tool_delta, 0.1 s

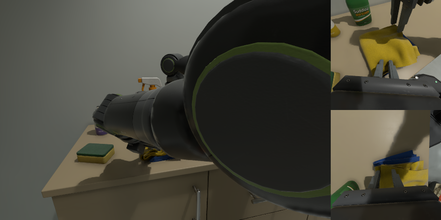R 40 219 551, 7 100 1, 9 0 -100, 33. L -42 245 441, 30 71 64, 91 1 -42, 14. Camera 286, -1 29 96, 100 4 0

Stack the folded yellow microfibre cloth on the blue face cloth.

R500500505500500505500 L499500501500500500500
